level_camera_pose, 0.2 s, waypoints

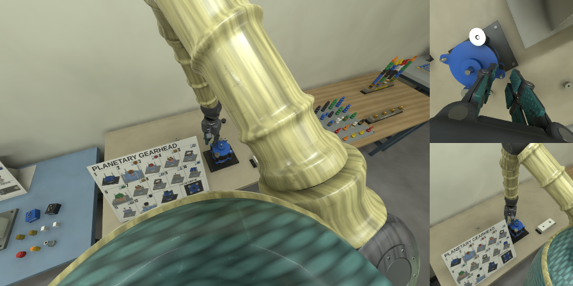R -16 666 508, 0 100 -1, -92 0 40, 28. Base. Head -21 53. Camera 792, 0 80 60, 100 0 0
R496666377500600499408500540028 B500500500 E500500

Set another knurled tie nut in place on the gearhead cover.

R494666373501600499408501540028
